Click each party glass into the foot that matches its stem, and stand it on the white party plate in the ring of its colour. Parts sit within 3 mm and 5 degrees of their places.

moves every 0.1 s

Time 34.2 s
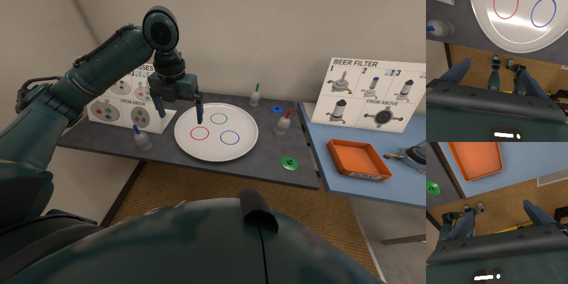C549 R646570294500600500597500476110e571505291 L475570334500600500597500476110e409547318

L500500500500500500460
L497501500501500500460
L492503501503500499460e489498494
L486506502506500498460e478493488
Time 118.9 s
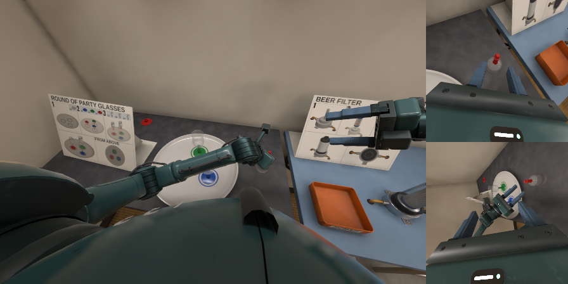C549 R575565317429554546556582491088e632541219 L552615332557570542559500419044e449597297

hold
L501502501
L502504502
L504506503
L506508505
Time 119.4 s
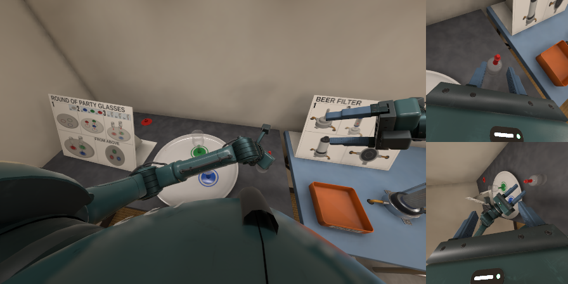C549 R575565317429554546556582491088e632541219 L552617333557571542559500420044e450597296

L508510507
L509511508
L510512508
L510512507
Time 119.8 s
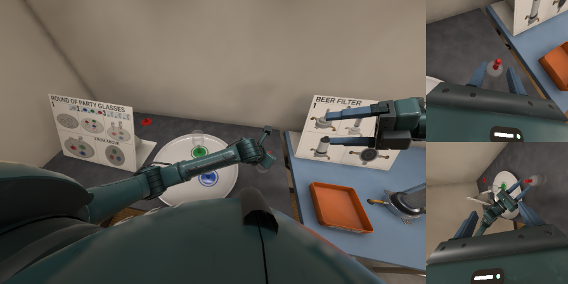C549 R575565317429554546556582491088e632541219 L556621336557570542559500420044e453597296

L508511506
L506509505
L505507504
L504505503
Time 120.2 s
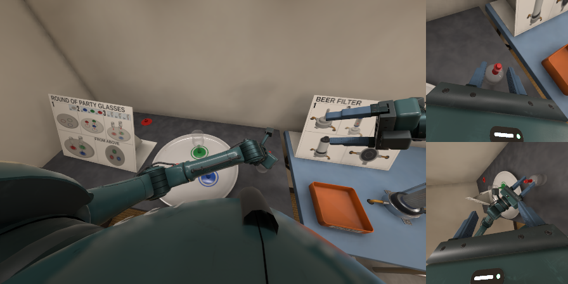C549 R575565317429554546556582491088e632541219 L559625338557570542559500419044e456597296

L502503502
hold
hold
hold
L500500500500500500460
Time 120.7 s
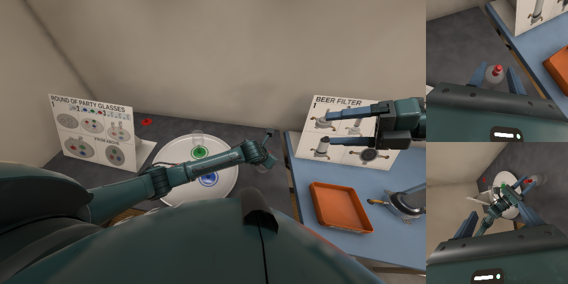C549 R575565317429554546556582491088e632541219 L560626339557570542559500419044e456597296

L500500500500500500460
L500500500500500500461
hold
hold
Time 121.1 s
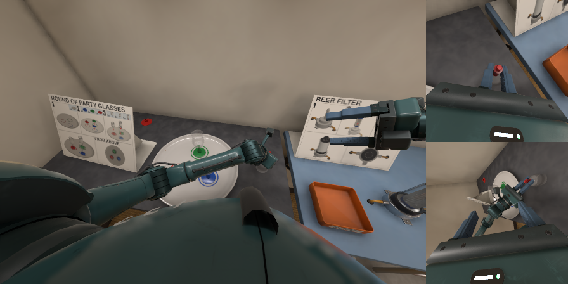C549 R575565317429554546556582491088e632541219 L560626339557570542559500419017e456597296

hold
hold
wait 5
L499494499
L499487499
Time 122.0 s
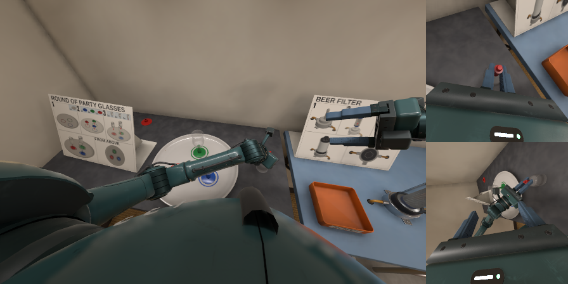C549 R575565317429554546556582491088e632541219 L560624338557570542559500419012e456597296

L498478499
L498473499499500500500e500491510
L497473498497499500500
L496477497495498499500
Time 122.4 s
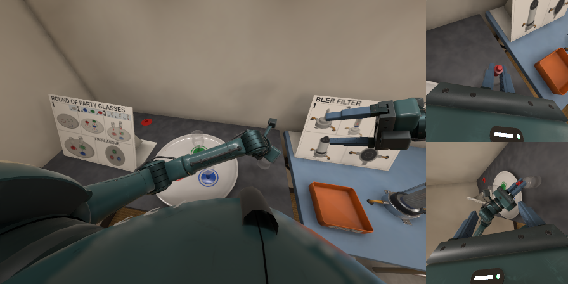C549 R575565317429554546556582491088e632541219 L559615338557571541560499420012e456594299

R500500500 L496483497491496498500
L496487497488494497500
L496490497486493497500
L496490496486493497500
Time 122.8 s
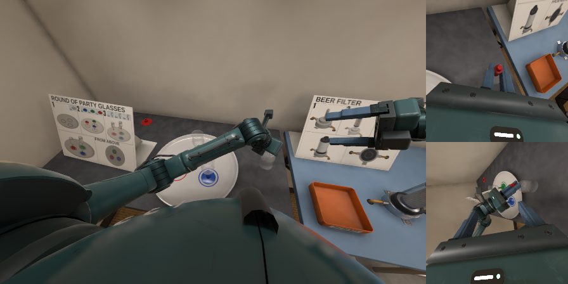C549 R575565317429554546556582491088e632541219 L557609336557576533566482427012e457593300

L496490496486493496500
L495491496486493496500
L495492496486493497500
L495492497486493497500
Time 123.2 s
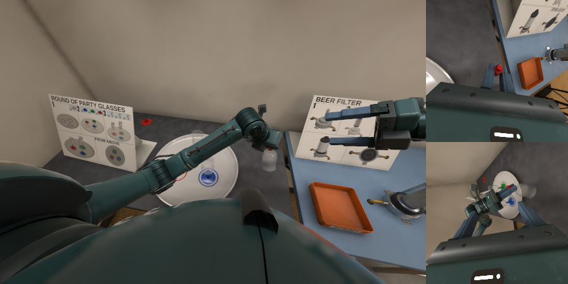C549 R575565317429554546556582491088e632541219 L555605335558578523572465440012e459594299

L496491497486493496500
L496491497486493496500
L495491497486493497500
L494492497486493497500
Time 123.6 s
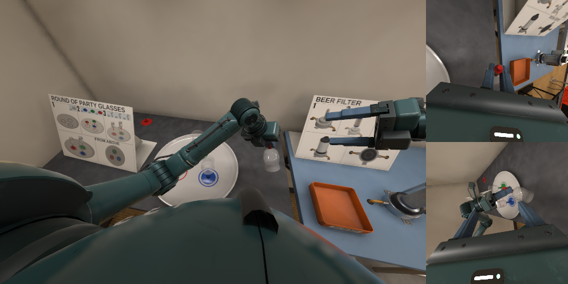C549 R575565317429554546556582491088e632541219 L553601333560579513575450456012e460594298

L494492497486493496500
L495492496486493496500
L495493496485493497500
L495493497485493497500
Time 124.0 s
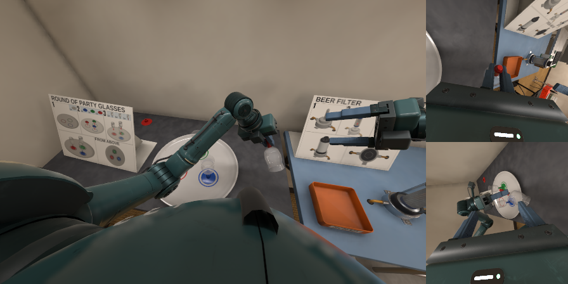C549 R575565317429554546556582491088e632541219 L550598332563578502576439476012e461595297

L494493497486493496500
L494494497486493496500
L494494497486493496500
L494494498486493497500
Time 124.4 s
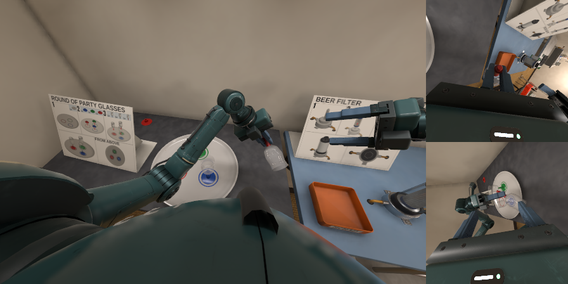C549 R575565317429554546556582491088e632541219 L548595331567574493574432498012e462596295

L494493498486493497500
L494493498486493496500
L494494498486493496500
L494494498486493496500
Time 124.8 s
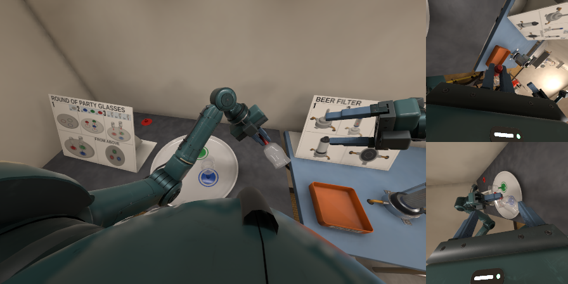C549 R575565317429554546556582491088e632541219 L545592330572568486569430519012e463597293

L495494498486493497500
L495494498486493497500
L494495498486493496500
L493495498486493496500
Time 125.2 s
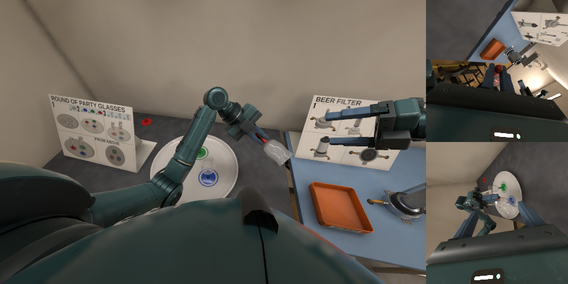C549 R575565317429554546556582491088e632541219 L543590329577560480563433541012e464599290

L493495499486493497500
L493495499486493497500e494504498
R497500501 L493496499486493496500e488504499
R494500502 L492496500486493496500e491504497
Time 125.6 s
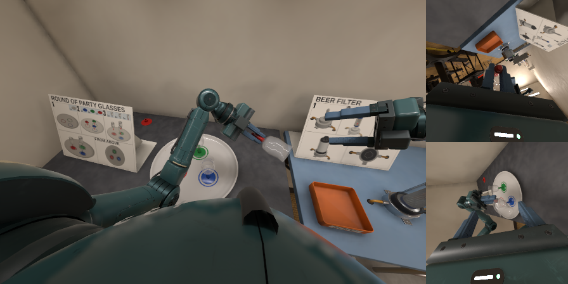C549 R574565317429554546556582491088e632541219 L540587329582552477554441560012e462600289

R490500502 L492496500486493496500
R488500502 L493496500486493496500
R485500503 L493496501486493496500
R482500505 L492497501486493496500
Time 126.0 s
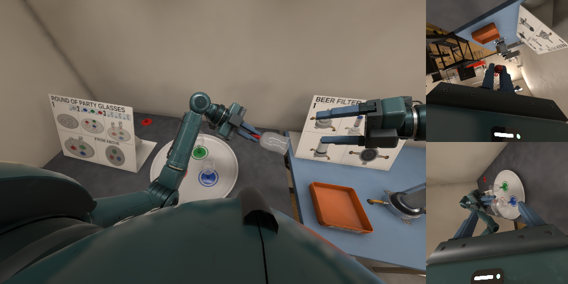C549 R569565319429554546556582491088e632542222 L536586329587543476544452576012e461602286

R481500505 L492497501485493496500
R481500505 L492496501486493497500
R481499505 L492497500486494497500
R481499505 L491497500486493496500e494506492
